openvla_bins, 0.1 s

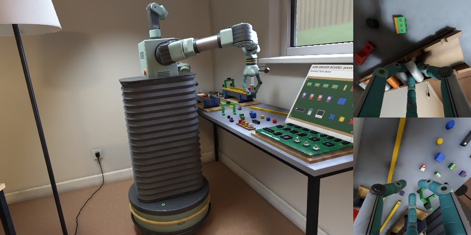R 432 -151 1397, 10 97 24, -96 16 -24, 30, tips 0 -23 147, 20 12 147, -20 12 147. L 82 -169 2038, 5 91 41, 27 39 -88, 22, tips 0 21 146, 15 -11 145, -15 -10 145. Base. Camera 1093, -10 -97 -24

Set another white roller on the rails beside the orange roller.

128 128 128 128 128 128 54 128 128 128 128 128 128 128 128 128 128 119 125 128 128 127 14 128 128 128 129 127 128 127 127 128 128 128 128
